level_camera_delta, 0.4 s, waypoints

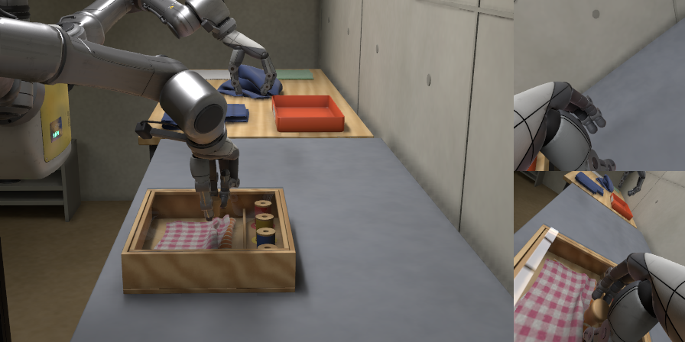R -74 393 1131, 3 100 6, 24 -7 97, 38, tips 14 23 134, 25 78 135, 6 78 135, -11 44 66. L -14 296 1737, 0 100 0, -100 0 -3, 45, tips 14 -20 134, 24 -82 135, 7 -81 135, -11 -81 131. Base. Camera 480, 0 28 96, 100 0 0

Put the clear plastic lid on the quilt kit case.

R500485500500500500502t500498500i500499500m500499500r500499504 L500500500500500500501t500500500i501499500r500500500 B500500500
